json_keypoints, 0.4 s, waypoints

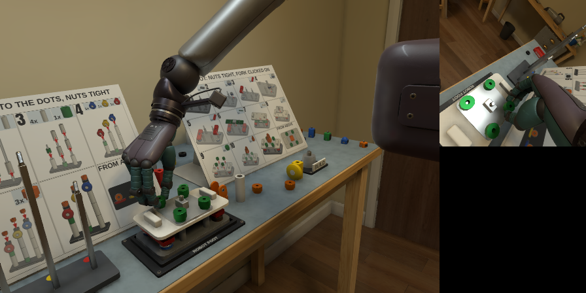R 495 162 76, 1 0 -100, -29 96 0, 14, tips 15 32 124, 23 62 125, 6 60 124, -10 43 56, -22 42 51. Base. Camera 52 398 329, 71 -63 -31, -68 -73 -6
{"arm": {"points": [493.9, 161.7, 196.2, 499.8, 145.5, 76.3, 490.2, 177.9, 76.2], "thumb": [14.9, 31.9, 124.0], "index": [23.4, 61.6, 125.1], "middle": [5.7, 59.9, 124.3], "ring": [-10.0, 42.9, 55.9], "little": [-21.9, 41.5, 50.7]}, "base": [0.0, 0.0, 0.000]}

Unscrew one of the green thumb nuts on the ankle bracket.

{"arm": {"points": [493.4, 161.1, 196.2, 502.5, 156.7, 76.2, 484.5, 165.5, 76.2], "thumb": [16.9, 53.1, 116.9], "index": [22.0, 51.3, 121.5], "middle": [5.8, 53.9, 122.3], "ring": [-10.2, 43.2, 55.8], "little": [-21.5, 41.5, 50.6]}, "base": [-0.1, 0.0, 0.000]}
